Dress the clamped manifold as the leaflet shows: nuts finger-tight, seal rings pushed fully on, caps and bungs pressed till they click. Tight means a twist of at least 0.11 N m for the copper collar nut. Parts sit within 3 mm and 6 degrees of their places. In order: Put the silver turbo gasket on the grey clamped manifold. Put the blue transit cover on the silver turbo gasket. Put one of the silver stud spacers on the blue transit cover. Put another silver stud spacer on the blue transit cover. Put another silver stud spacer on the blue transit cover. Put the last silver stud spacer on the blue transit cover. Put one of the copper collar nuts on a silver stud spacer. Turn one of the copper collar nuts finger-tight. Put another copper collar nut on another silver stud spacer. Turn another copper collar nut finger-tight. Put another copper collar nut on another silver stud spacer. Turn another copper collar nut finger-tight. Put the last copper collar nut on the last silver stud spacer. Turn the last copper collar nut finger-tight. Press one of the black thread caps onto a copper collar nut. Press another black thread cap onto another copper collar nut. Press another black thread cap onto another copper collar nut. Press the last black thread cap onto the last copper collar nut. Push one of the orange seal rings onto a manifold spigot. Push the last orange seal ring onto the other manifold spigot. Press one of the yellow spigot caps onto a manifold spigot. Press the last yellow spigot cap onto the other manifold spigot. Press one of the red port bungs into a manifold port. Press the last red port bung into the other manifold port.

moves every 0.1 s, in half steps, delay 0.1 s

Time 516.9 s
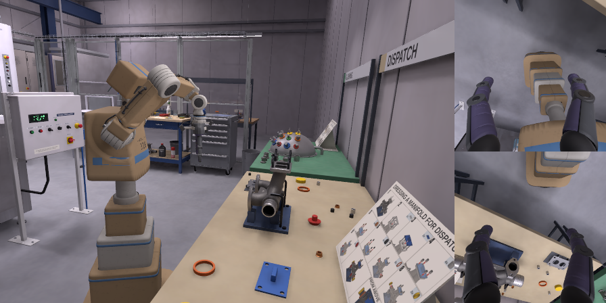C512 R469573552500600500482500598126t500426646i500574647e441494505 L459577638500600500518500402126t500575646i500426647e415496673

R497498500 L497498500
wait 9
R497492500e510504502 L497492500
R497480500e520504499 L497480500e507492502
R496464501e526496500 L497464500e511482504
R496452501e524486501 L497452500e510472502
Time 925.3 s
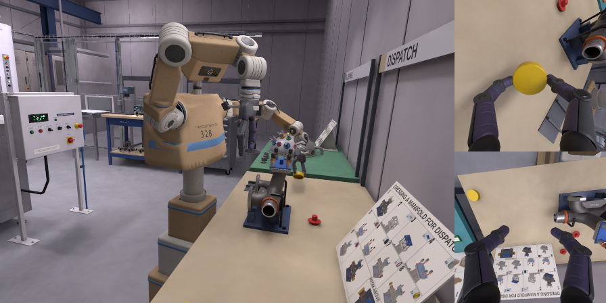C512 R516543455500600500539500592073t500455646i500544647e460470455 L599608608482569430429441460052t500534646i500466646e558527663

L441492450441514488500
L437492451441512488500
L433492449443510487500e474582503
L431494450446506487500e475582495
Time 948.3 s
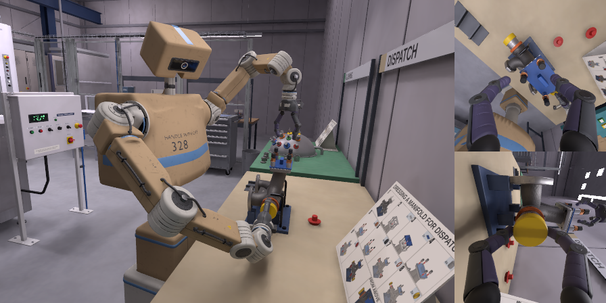C512 R540604477527499596500400499052t500465646i500534646e470570398 L563543535500600500560500420069t500543646i500457646e524470576

R499496506
R499498508
R500498510
R500496510
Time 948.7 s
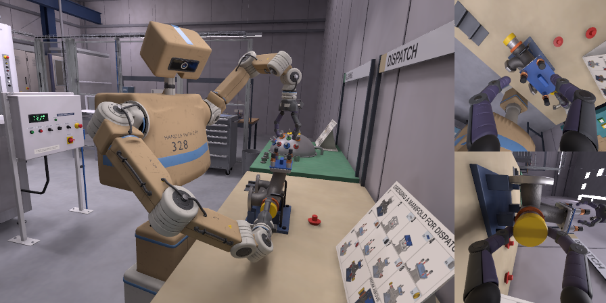C512 R541604478527499596500400499052t500465646i500534646e470570399 L563543535500600500560500420069t500543646i500457646e524470576

R500496513
R500496516
R502496519
R502496522
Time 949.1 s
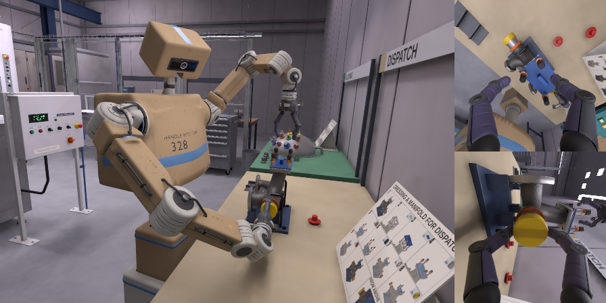C512 R541604478527499596500400499052t500466646i500535646e471570400 L562543535500600500560500420069t500543646i500457646e524470576

hold
R502496522
hold
hold
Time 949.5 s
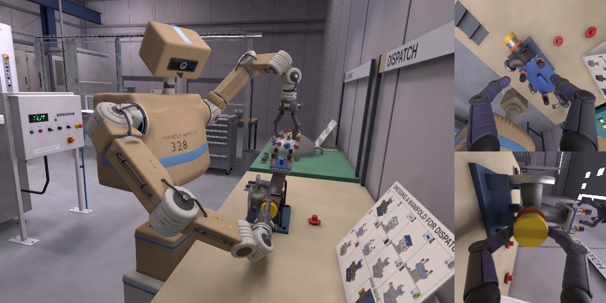C512 R541604479527499596500400499052t500466645i500535646e471570400 L562543534500600500560500420069t500543646i500457646e524470576

R501496520
hold
hold
R499496508
R497496500t500518495i500471492
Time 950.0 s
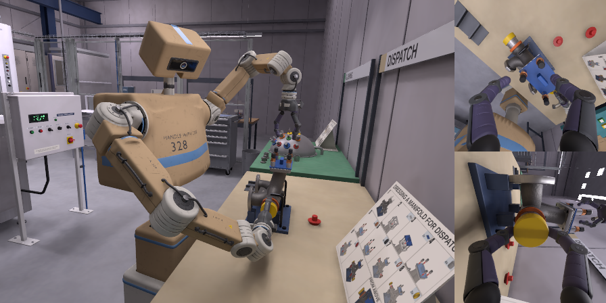C512 R541604479527499596500400499052t500466645i500535646e471570400 L562543535500600500560500420069t500543646i500457646e524470576

R497496500t500507499i500490499
Rt500499500i500501500
Rt500497500i500503500
Rt500496500i500505500
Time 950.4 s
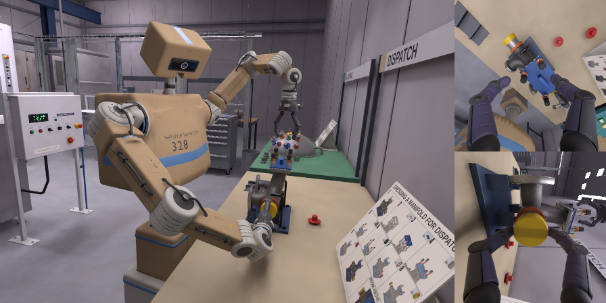C512 R541604478527499596500400499056t500464645i500537646e471570400 L563543535500600500560500420069t500543646i500457646e524470576

Rt500492500i500507500
Ri500505500
Rt500496500
hold
